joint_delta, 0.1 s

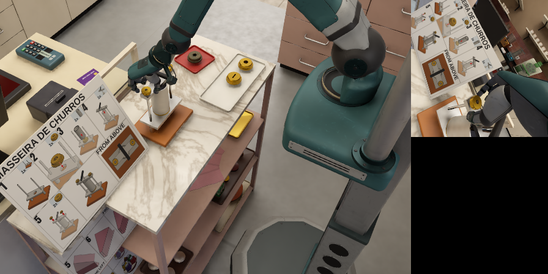R joints -13 41 113 -11 -15, 590 124 214, 3 -16 -99, 91 42 -4, 26, tips 14 19 124, 15 75 126, 6 44 74. Torso joints 938. Base. Camera -27 812 1135, 32 -53 -78, -86 -51 0

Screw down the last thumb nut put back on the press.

R493498511475413500t500500500i500500500m500500500 B500500500
